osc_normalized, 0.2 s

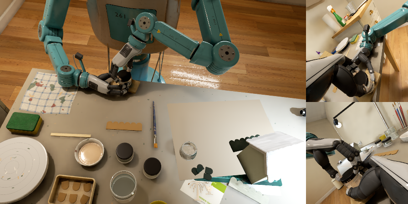R 377 -3 792, -55 81 -21, 82 57 7, 47, tips 15 13 124, 21 74 125, 4 77 125. L 371 -6 826, 0 0 -100, -77 64 0, 47, tips 16 -13 125, 21 -74 125, 3 -76 125. Camera 926 113 1485, -55 1 -83, -9 99 8

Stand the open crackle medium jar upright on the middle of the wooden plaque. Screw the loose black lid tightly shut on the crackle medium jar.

[0.000, 0.000, 0.000, 0.000, 0.000, 0.000, 0.33, 0.000, 0.000, 0.000, 0.000, 0.000, 0.000, 0.000, 0.000, 0.000, -0.007, -0.004, -0.013, 0.000, -0.002, -0.257, 0.33, 0.000, 0.000, 0.000, 0.000, 0.000, 0.000, 0.000, 0.000, 0.000]
